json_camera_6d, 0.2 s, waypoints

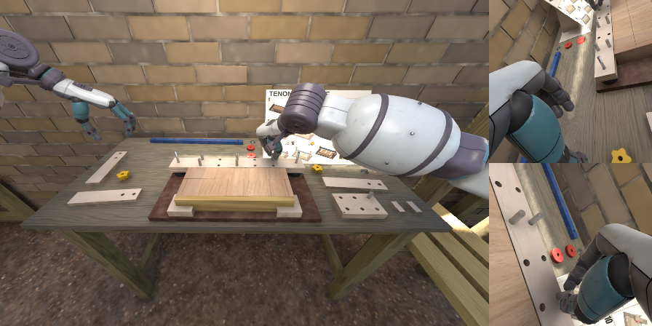R 102 -36 593, 25 60 76, -57 -55 62, 0, tips 22 43 153, 25 70 155, 9 56 79. L -444 -101 550, 0 80 60, -90 26 -35, 68, tips 21 -14 153, 29 -102 155, 6 -102 155. Camera 424, 0 -80 -60
{"right": {"position": [0.102, -0.036, 0.593], "rotation": [-0.785, 0.587, -0.198, -0.566, -0.549, 0.615], "gripper": 0.000, "thumb": [0.022, 0.043, 0.153], "index": [0.025, 0.070, 0.155], "middle": [0.009, 0.056, 0.079]}, "left": {"position": [-0.444, -0.101, 0.550], "rotation": [0.441, 0.544, -0.714, -0.898, 0.264, -0.353], "gripper": 0.068, "thumb": [0.021, -0.014, 0.153], "index": [0.029, -0.102, 0.155], "middle": [0.006, -0.102, 0.155]}}

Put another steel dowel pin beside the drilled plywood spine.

{"right": {"position": [0.102, -0.035, 0.594], "rotation": [-0.785, 0.587, -0.198, -0.565, -0.549, 0.616], "gripper": 0.000, "thumb": [0.023, 0.042, 0.153], "index": [0.025, 0.071, 0.155], "middle": [0.009, 0.055, 0.079]}, "left": {"position": [-0.445, -0.101, 0.550], "rotation": [0.440, 0.544, -0.714, -0.898, 0.263, -0.353], "gripper": 0.068, "thumb": [0.021, -0.013, 0.153], "index": [0.029, -0.102, 0.155], "middle": [0.006, -0.102, 0.155]}}
